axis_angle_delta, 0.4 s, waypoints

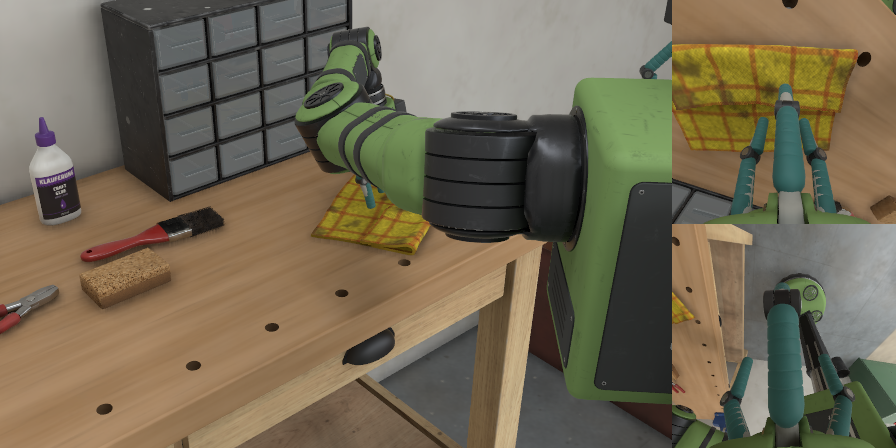R 413 -68 274, 0 0 -100, 0 -100 0, 102. L 595 311 51, -5 -21 -98, -97 -23 10, 47. Camera -580 271 686, 86 9 -51, 9 -100 -1

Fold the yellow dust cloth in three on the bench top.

right position: 0.0 0.1 0.0
left position: -0.4 10.7 0.0; rotation: 0.91 -0.41 0.00 8.6; gripper: 3.2
